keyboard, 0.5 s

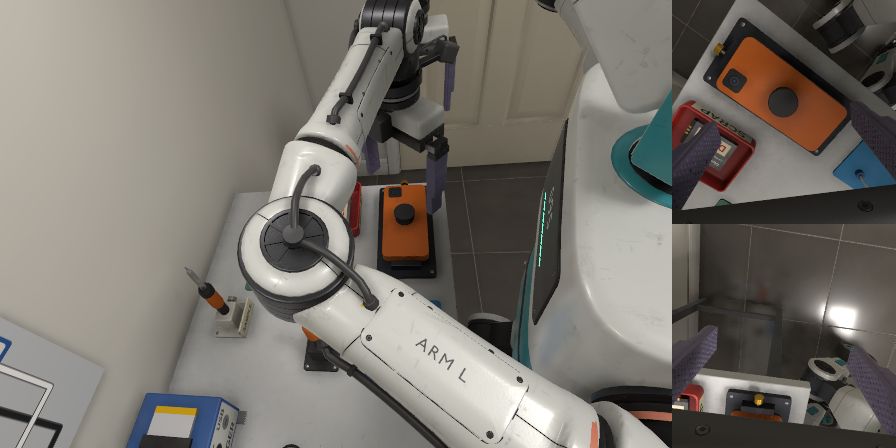R 70 484 677, 0 100 0, 100 0 -10, 128. L 26 468 448, 0 100 0, 64 0 -77, 128. Base. Camera 601, -14 77 62, 98 18 0

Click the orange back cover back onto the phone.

esc
